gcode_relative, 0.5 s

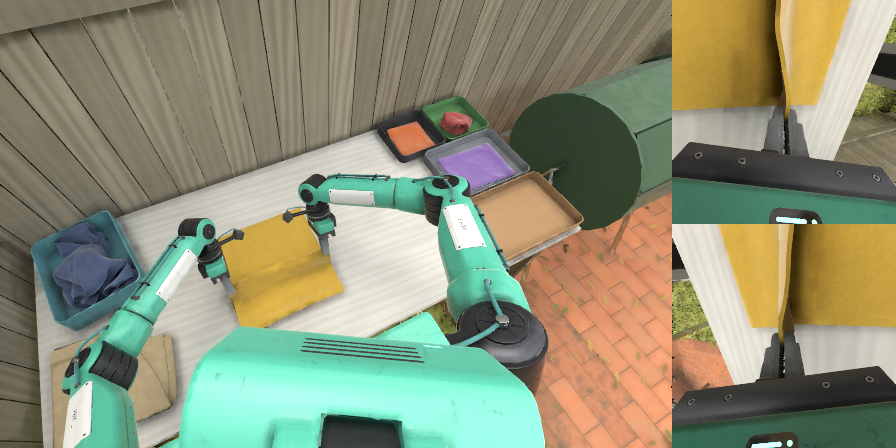R 555 -215 81, -47 7 -88, 88 0 -48, 3. L 559 87 81, -48 -7 -88, -88 0 48, 3. Base. Camera 79 4 1067, 47 -25 -85, -44 -90 2

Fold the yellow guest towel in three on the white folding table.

T1 G91 G1 X3.7 Y0.6 Z-5.5 A-0.2 B0.7 C0.0 S0.8
T2 G91 G1 X2.8 Y0.1 Z-6.2 A0.0 B0.1 C0.0 S0.6
